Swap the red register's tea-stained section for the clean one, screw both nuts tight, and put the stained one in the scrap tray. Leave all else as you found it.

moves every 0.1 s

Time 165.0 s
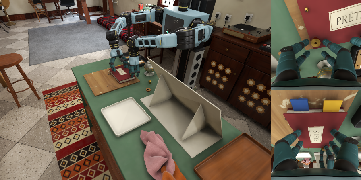C539 R466639495520592465587500550075t518455631i519545631m481547632r481454632e476582587 L493641478500600500463500593033t519525631i519475631m481476631r481524631e556568440

L492501510500419500500
L490501508500419500500
L489501504500419500500
L488502502500419500500
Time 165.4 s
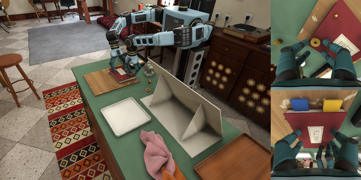C539 R466639495520592465587500550075t518455631i519545631m481547632r481454632e476581587 L490641481500600500404500529033t519525631i519475631m481476631r481524631e553566443

L487502500500419501500e491495510
L488502498500419501500
L488501494500419500500
L490501491500419500500
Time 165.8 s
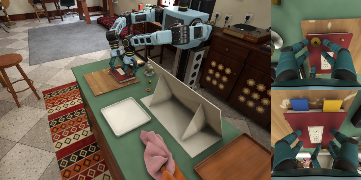C539 R466639495520592465587500550075t518455631i519546631m481547632r481454632e476582587 L486641480500600500417500444033t519525631i519475631m481476631r481524631e551565446

L492501489500419500500
L495502488500419500500
L498502487500419500500
L501501488500419500500t500495500i500505500m500505500r500496500e502491500
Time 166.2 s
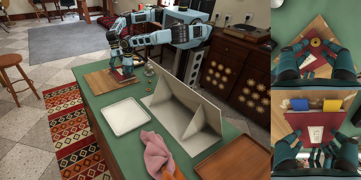C539 R466639495520592465587500550075t518455631i519546631m481547632r481454632e476582587 L483641477500600500492500400033t519525631i519475631m481476631r481524631e550564447

L503500488500419500500e503490499
L505501489500423500500t500495500m500505500r500496500e504488499
L505501492500444500500t500495500i500505500m500505500r500496500e502493499
L503501496500468500500t499500500i500505500m500505500r500496500
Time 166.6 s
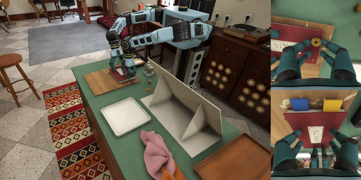C539 R466639495520592465587500550075t518455631i519546631m481547632r481454632e476581587 L484641473500600500568500426023t519520631i519480631m481481631r481520631e552561446

Lt500501500i500505500r500496500
Lt500496499i500504499m500505498r500496499
Lt500487496i500513495m500514494r500487495
Lt500481493i500523489m500522489r500478490
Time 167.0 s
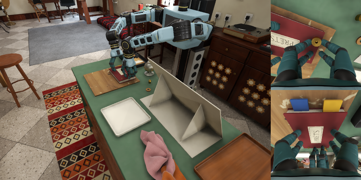C539 R466639495520592465587500550075t518455631i519546631m481547632r481454632e476581587 L484641472500600500576500435019t519519631i519483631m481487630r481514630e552561446

L500501501500504500500t500481492i500525487m500522489r500478489
L498501504500525500500t500481492i500527487
L497501507500549500500i500526487m500514493r500486493
L497501510500567500500t500482493
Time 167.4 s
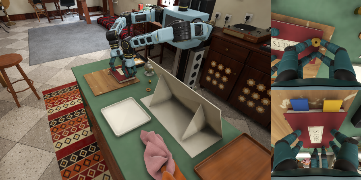C539 R466639495520592465587500550075t518455631i519546631m481547632r481454632e476581587 L484641473500600500560500420017t518517631i519484631m481495626r481506627e551562446

L498501512500576500500i500525488m500513493
L500501513500579500500
L503501513500581500500t500484494i500524489m500512494r500488494
L506500513500581500500t500485494i500523489m500511494r500489494
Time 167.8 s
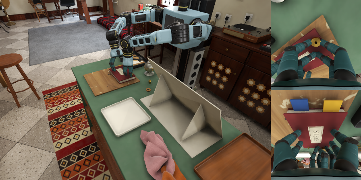C539 R466639495520592465587500550075t518455631i519546631m481547632r481454632e476581587 L483641477500600500480500402017t518517631i519483631m481495627r481506627e550564446

L508500512500581500500t500486495i500522490m500510495r500490495e500503499
L510501510499581500500i500521491m500509496r500491496e502500498
L511501508500581500500t500486495
L512501505500581500500t500486495i500520491m500508496r500492496
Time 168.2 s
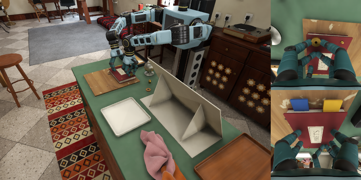C539 R466639495520592465587500550075t518455631i519546631m481547632r481454632e476581587 L486641481500600500411500454017t518517631i519483631m481495627r481507627e551565446

L513502501500581500500t500487495i500519492m500507496
L513502498500581500500t500488496i500518493m500506497r500493497
L513502494500581500500t500489496r500494497
L511502492500581500500i500517494m500505498r500495498
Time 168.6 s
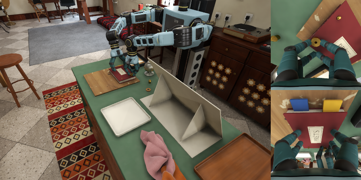C539 R466639495520592465587500550075t518454631i519545631m481547632r481454632e476582587 L491641481500600500408500540018t518517631i519483631m481495627r481507628e554567443

L509502489500581500500e510502491
L506502488500581500500e508501493
L504502487500581500500i500517493
L501502487500581500500
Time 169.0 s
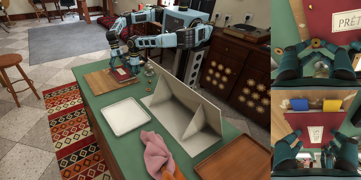C539 R467639495520592465587500550075t518454631i519545631m481547632r481454632e476582587 L493641477500600500473500596018t518517631i519483631m481495627r481507628e557568440

L498501487500581500500t500490497i500516494m500504498r500495498
L495501488500581500500
L492500490500581500500
L488500493500582500500e496502503
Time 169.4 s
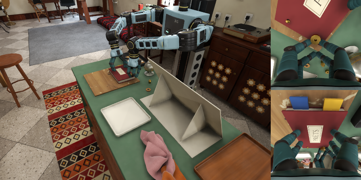C539 R466639495520592466587500550077t518453631i519546631m481547632r481454632e476582587 L493641472501600500557500582016t518513630i519481632m481495628r481507628e558570438

R499501502500500500500 L500501502500495500500i500516494m500503498r500497498e500499500
Lt500500499i500509496m500498500r500502500
Lt501510502i500495500m500488503r500510502
Ri500499500 Lt501515502i500484503m500482503r500516503
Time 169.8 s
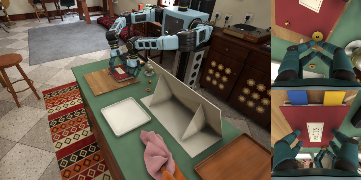C539 R466639495520592466587500550079t518453631i519548631m481547632r481454632e476581587 L493641472501600499559500581003t518511629i519492628m481492628r481509628e558569438

Lt501515502i500484503m500483503r500515503
Lt500511502
Lt500504501
hold
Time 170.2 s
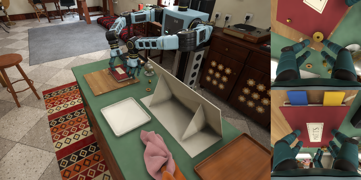C539 R466639495520592466587500550079t518453631i519547631m481547632r481454632e476581587 L493641472501600500554500584033t519525631i519476631m481476631r481524631e559569438

R501497500
R501492500 Lt500499500
R501487500t500499500i500501500m500502500r500498500
R500485500
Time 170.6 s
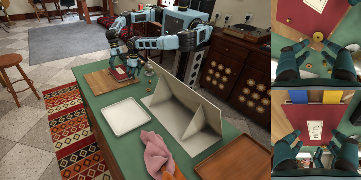C539 R466637495520592466587500550079t518453631i519548631m481547632r481453632e476580587 L493641472501600500554500584033t519525631i519476631m481476631r481524631e559569438

R500485499503500502500
R500486499508500505500
R498492501505500503500
R496500506499500500500
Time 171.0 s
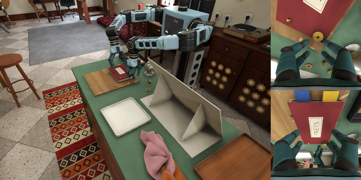C539 R465633495517594470587500550080t518452631i519548631m481548632r481452632e476577585 L493641472501600500554500584033t519525631i519476631m481476631r481524631e559569438

R495505508494500497500
R496506508494500497500
R498505505496500498500
hold
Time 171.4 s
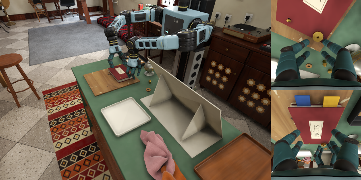C539 R464634497520592465587500550080t518452631i519548631m481548632r481452632e476579589 L493641472501600500554500584032t519524631i519476631m481476631r481524631e559569438

R501502501499500499500 L501496501500497500500
L502490501500493500500
L502486503500480500500
L503486506500465500500
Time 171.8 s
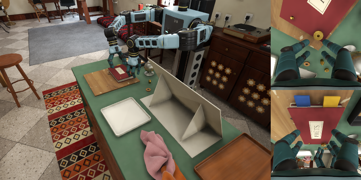C539 R464634497520591465587500550080t518452631i519548631m481548632r481452632e476580590 L493638473501600500543500590032t519524631i519476631m481476631r481524631e559568438

L502489509500449500500
L501493512500438500500
L499496514500431500500
L497498515500428500500e490493509
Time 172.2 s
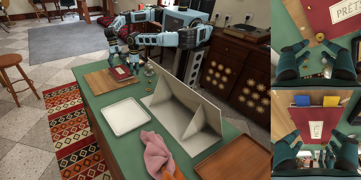C539 R464634497521591465587500550080t518452631i519548631m481548632r481452632e476580590 L493636477501600501478500598032t519524631i519476631m481476631r481524631e558567439

L494499513500427500500e490491510
L492500512500427500500
L491500509500426500500
L490501508500427500500
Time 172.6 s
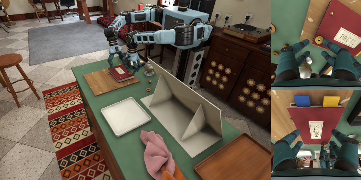C539 R464634497520591465587500550080t518452631i519548631m481548632r481452632e476580590 L490635480500600501414500551032t519524631i519476631m481476631r481524631e555564442

L489501506500426500500
L488501505500427500500
L488500502500427500500
L488499500499427500500
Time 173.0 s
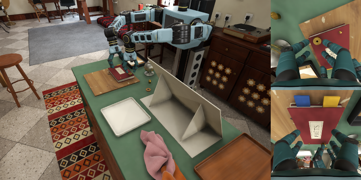C539 R464634497520591465587500550080t518452631i519548631m481548632r481452632e476580590 L486635482500600501404500474032t519524631i519476631m481476631r481524631e552564445

L489499497499427500500e492494510
R501500500 L490500496500426500500e493494509
L492500493500426500500e495494507
L493500492500427500500e497493506
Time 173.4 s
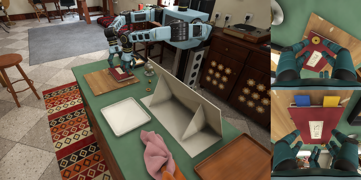C539 R464634497521591465587500550080t518452631i519548631m481548632r481452632e476580590 L482635480500600500453500412032t519524631i519476631m481476631r481524631e550562448

L495499490500427500500
L498500490500427500500
L501500491500427500500
L503501492500428500500
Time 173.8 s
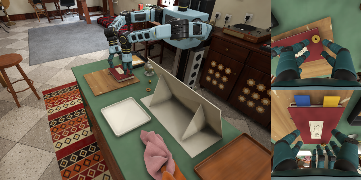C539 R464634497521591464587500550080t518452631i519548631m481548632r481452632e476580590 L481635477500600500531500405032t519524631i519476631m481476631r481524631e550560448

L503501493500440500500
L503501495500456500500
L502501497500473500500
L501500498500485500500
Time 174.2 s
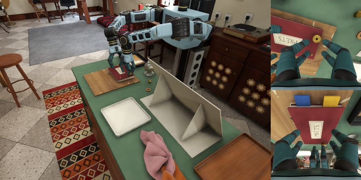C539 R464634497521591465587500550080t518452631i519548631m481548632r481452632e476580590 L482635475500600500571500430032t519524631i519476631m481476631r481524631e551558448

hold
L501501500
hold
hold
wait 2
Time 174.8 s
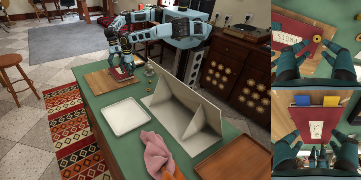C539 R464634497521591464587500550080t518452631i519548631m481548632r481452632e476580590 L482635475500600500574500433032t519524631i519476631m481476631r481524631e551558448

hold
hold
hold
R501501500 L502500499
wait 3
R502500500
hold
hold
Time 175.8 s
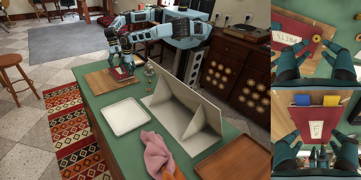C539 R464634497521591465587500550080t518452631i519548631m481548632r481452632e476580589 L482635475500600500574500433032t519524631i519476631m481476631r481524631e551558448

R501508501 L502505500
R502515501500501501500 L502510501499501500500
R502517501 L503513501
R502514501 L503514501t500495500i500504500m500505500r500495500
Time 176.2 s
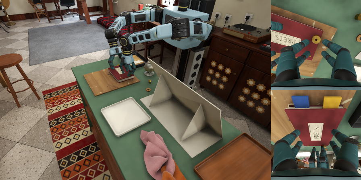C539 R464637497520591464587500549080t518452631i519548631m481548632r481452632e476581590 L482637475500600500574500432032t519524631i519476631m481476631r481524631e550559448

R502510502 L503512501m500509500
R502508502 L502509501t500495500i500504500m500504500r500495500
L502506500t500495500i500504500m500504500r500495500
Rr500500499 L501504500t500495500i500504500m500504500r500495500
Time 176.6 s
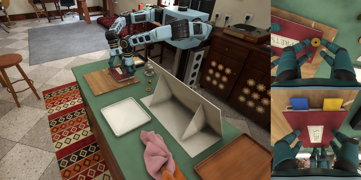C539 R465639497520591464587500549080t518452631i519548631m481548632r481452632e476582590 L483640475500600499573500432023t519519631i519480631m481481631r481519631e550560448

R501505501 Lt500499500i500501500m500501500r500499500
Lt500493497i500511496m500510496r500490496
Lt500487494i500521491m500519491r500481491
Rt501500500 Lt500482492i500527488m500524488r500476488
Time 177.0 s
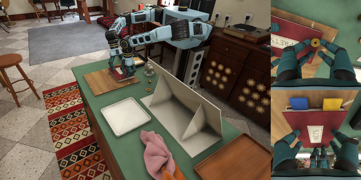C539 R465639497520591465587500549080t518452631i519547631m481548632r481452631e476582589 L483641475500600499573500432020t519517631i519481630m481490628r481510628e550560448

Lt500484493i500526488m500518491r500482491
L500500500t500483493i500527488m500514493r500486493
R501505501500500500500t501501500i500502500 L499500502500514500500t500481492i500530485m500517491r500483491
L496500505500537500500t500480491i500531485m500517490r500483490
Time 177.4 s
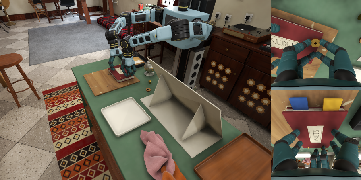C539 R465639497520591465587500549080t519451631i519547631m481548632r481452631e476582589 L483641475500600499571500430018t519516630i519482630m481495626r481505627e550560448

L495500508500560500500m500518490r500482490
Rt500501500 L495500511500573500500
L498500513500579500500
L500501513500581500500
